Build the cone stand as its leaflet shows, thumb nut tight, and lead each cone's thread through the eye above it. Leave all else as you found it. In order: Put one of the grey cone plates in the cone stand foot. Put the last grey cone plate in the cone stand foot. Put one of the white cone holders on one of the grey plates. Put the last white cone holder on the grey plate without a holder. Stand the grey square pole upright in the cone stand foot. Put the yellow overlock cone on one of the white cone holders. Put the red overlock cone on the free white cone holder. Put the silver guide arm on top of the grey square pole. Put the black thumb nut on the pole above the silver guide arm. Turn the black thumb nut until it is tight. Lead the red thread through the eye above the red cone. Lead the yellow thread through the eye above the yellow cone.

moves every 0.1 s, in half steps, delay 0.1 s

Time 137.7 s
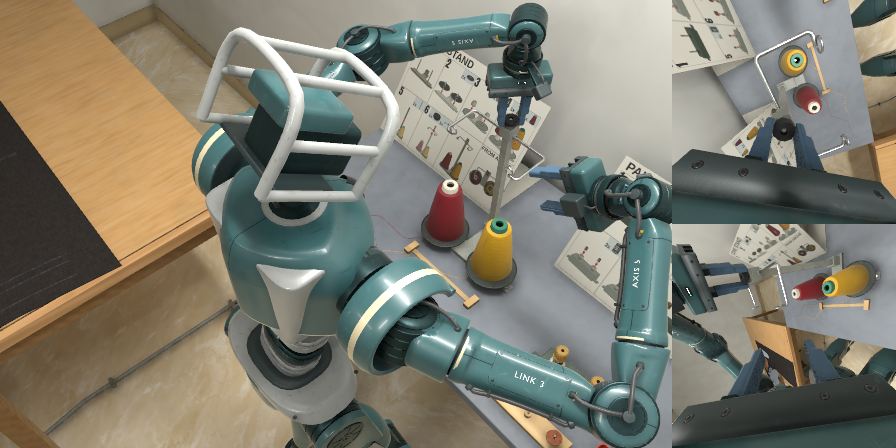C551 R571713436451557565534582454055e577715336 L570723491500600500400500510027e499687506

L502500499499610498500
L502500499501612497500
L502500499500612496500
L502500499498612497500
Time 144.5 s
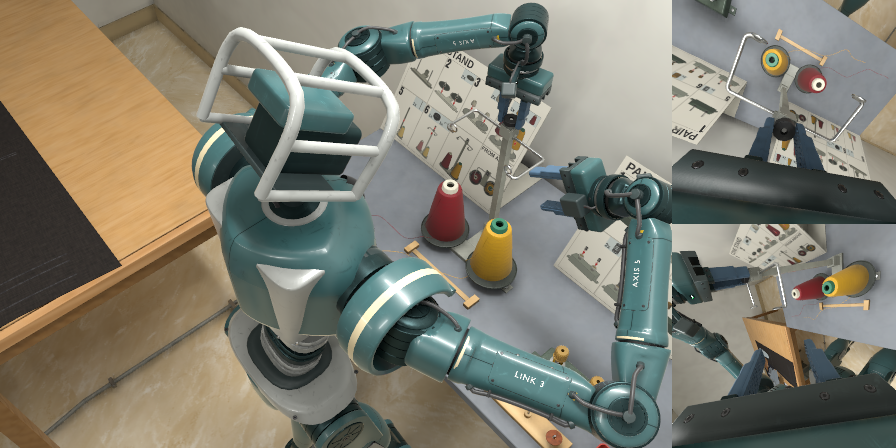C551 R571713436450557565534582454055e577715336 L570723491500600500423500564028e499688505

hold
hold
R487500517 L499500498500504500516
R471500538500502500500e511496522
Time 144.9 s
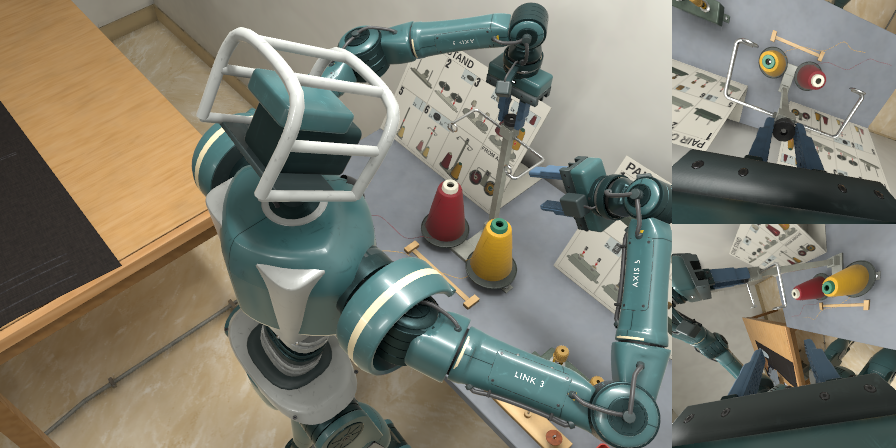C551 R571713436451557565534582454055e577715336 L570723491500600500431500572028e499688505

R457500561500504500500
R450500572
R446500578500504500500
R449500575500504500500 L501496502
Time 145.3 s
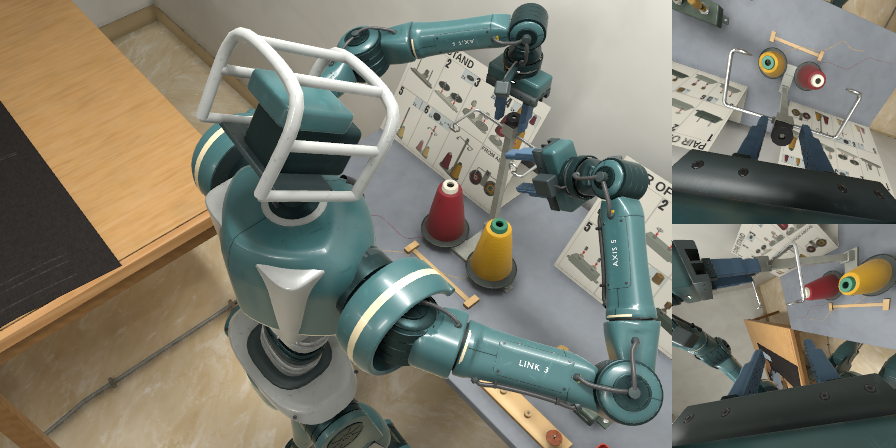C551 R561713449452557566534582453055e580714344 L570723491500600500432500573044e499688505

R458498558 L498474501
R468500540500502500500 L494452501500494500486e494462490
R484500521 L475458508500472500500e474454511
L452482517500446500500e455468541
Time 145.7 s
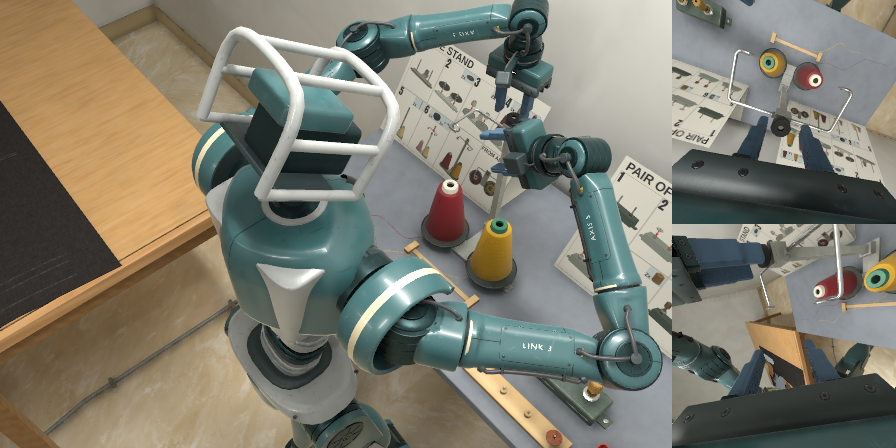C551 R553713461453558567533582452055e584714356 L569716491500600500429500571040e499685504

L430508530500422500500
L416524536498406501500
L409530538499398503500
L408532536499396503500
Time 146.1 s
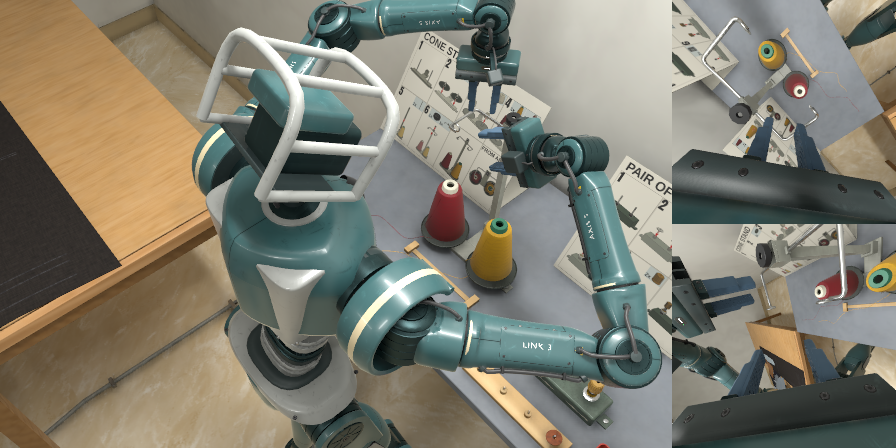C551 R553713461453558567533582453055e584714357 L553719497501600500402501519030e486681517

L408532536499396503500
L408534536498394501500
L408532536498396501500e406506542
L408532536499396503500e404504534
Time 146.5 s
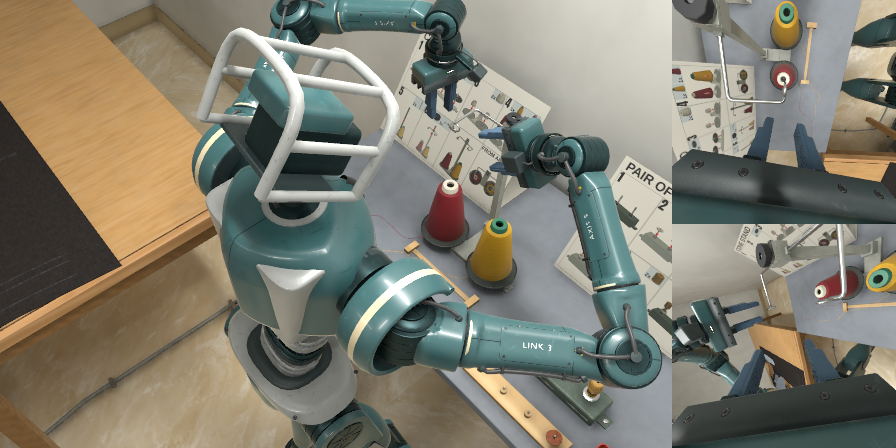C551 R553713461453557567533582453055e584714357 L534726505501600500416501446030e467683529

L410532537499396503500
L410534537499396503500
L414538535500396500500
L417546533500396500500
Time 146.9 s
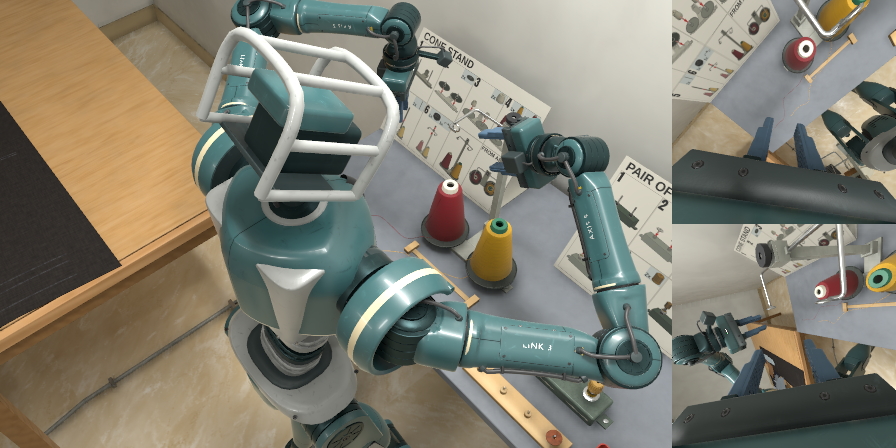C551 R553713461453557567533582453055e584714357 L515733512500600500476500403030e447686535

L427558529498396501500
L435568527499396503500
R500500500 L439574527499396503500
L443578525498396501500
